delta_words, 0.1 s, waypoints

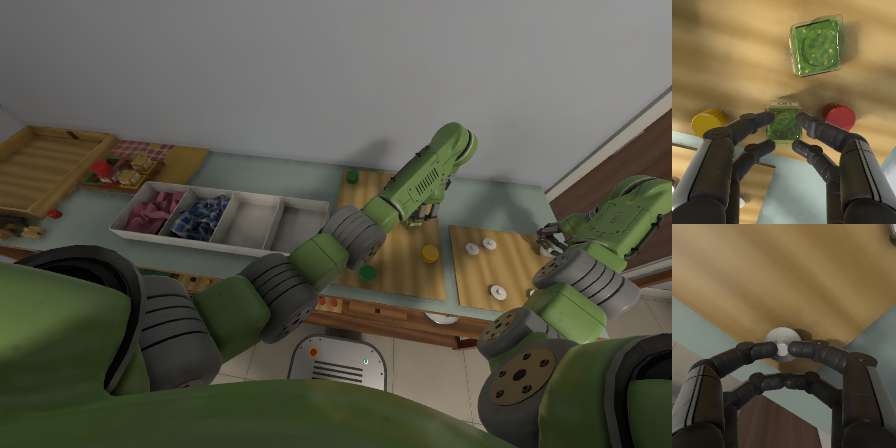R 662 627 309, 0 100 0, -55 0 83, 9, tips 18 -13 129, 18 12 129, -18 6 127, -18 -6 127. L 255 576 413, -1 100 0, -11 0 99, 22, tips 19 19 146, 18 -19 146, -18 -17 145, -18 18 146. Base. Head 9 57. Camera 661, 0 84 54, 100 0 0

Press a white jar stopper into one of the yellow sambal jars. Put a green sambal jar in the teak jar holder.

R left 87 up 30 away 31 tipaway 0 close 9t500508496i500488495m500493497r500507497 L left 10 up 65 away 3 tipaway 0 close 16t500492497i500513495m500510497r500490496 B500500500 E501500
